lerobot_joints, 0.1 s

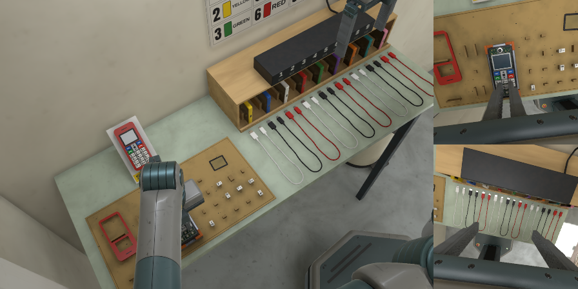R joints 115 29 -86 106 -64 98 -100, 514 -93 276, 0 0 -100, 0 -100 0, 128. L joints 101 79 -103 114 -89 87 29, 481 495 43, 0 0 -100, -9 -100 0, 13. Torso joints 655. Base. Camera 155 559 904, 46 -27 -85, -60 -80 -7
{"right_j1.pos": 114.9, "right_j2.pos": 28.6, "right_j3.pos": -86.3, "right_j4.pos": 106.2, "right_j5.pos": -64.5, "right_j6.pos": 98.4, "right_j7.pos": -99.7, "right_grip.pos": 100, "left_j1.pos": 100.6, "left_j2.pos": 79.2, "left_j3.pos": -102.6, "left_j4.pos": 113.6, "left_j5.pos": -89.3, "left_j6.pos": 87.3, "left_j7.pos": 29.0, "left_grip.pos": 10, "t1.pos": 654.7, "forward.pos": 0.0, "left.pos": 0.0, "turn_left.pos": 0.0}

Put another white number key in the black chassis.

{"right_j1.pos": 114.9, "right_j2.pos": 28.6, "right_j3.pos": -86.3, "right_j4.pos": 106.2, "right_j5.pos": -64.5, "right_j6.pos": 98.4, "right_j7.pos": -99.7, "right_grip.pos": 100, "left_j1.pos": 100.6, "left_j2.pos": 79.2, "left_j3.pos": -102.6, "left_j4.pos": 113.5, "left_j5.pos": -89.2, "left_j6.pos": 87.3, "left_j7.pos": 29.0, "left_grip.pos": 21, "t1.pos": 654.7, "forward.pos": -0.1, "left.pos": 0.0, "turn_left.pos": 0.0}
